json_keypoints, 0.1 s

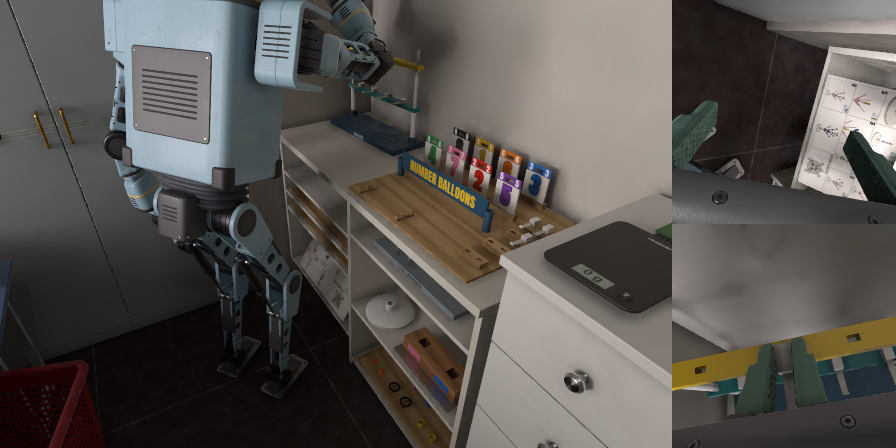R 662 -175 1116, 60 -36 -72, -51 -86 1, 15. L 132 297 441, 55 -22 -80, 66 -48 58, 110. Base. Camera -882 -819 1435, 74 39 -55, 45 -89 -3
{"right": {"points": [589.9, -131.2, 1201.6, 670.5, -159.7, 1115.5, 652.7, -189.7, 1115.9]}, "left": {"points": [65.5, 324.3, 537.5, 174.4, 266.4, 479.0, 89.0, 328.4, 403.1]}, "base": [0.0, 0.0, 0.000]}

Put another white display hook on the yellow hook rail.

{"right": {"points": [621.2, -94.8, 1204.3, 698.8, -128.8, 1118.6, 688.7, -146.0, 1118.7]}, "left": {"points": [65.4, 324.6, 537.4, 174.3, 266.8, 478.9, 88.9, 328.8, 403.0]}, "base": [0.0, -0.1, 0.000]}
